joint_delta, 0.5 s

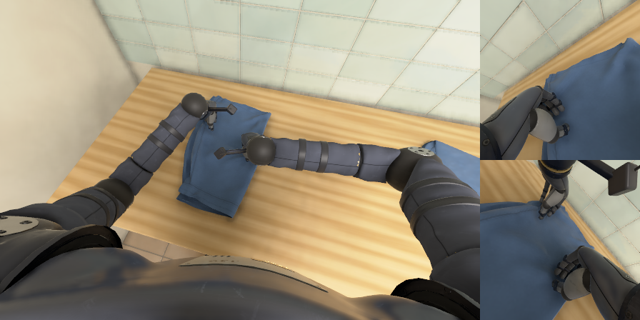R joints 60 18 -95 102 -158 74 -99, 475 38 818, 1 0 -100, 97 25 1, 9, tips 15 35 124, 21 59 125, 4 59 125, -13 54 121, -28 55 110. L joints 27 23 -31 93 11 -75 37, 595 191 822, 0 0 -100, -99 -11 0, 25, tips 15 -27 124, 21 -67 125, 4 -67 125, -12 -66 121, -27 -69 109. Torso joints 720. Base. Head 9 60. Camera 115 10 1414, 49 7 -87, 15 -99 0

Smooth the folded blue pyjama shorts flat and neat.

R498499498496501497500502t500498500i500501501m500500500r500501500l500501500 L493534525489535529472499t500500500m500500500r500499500l500501501 B500500500
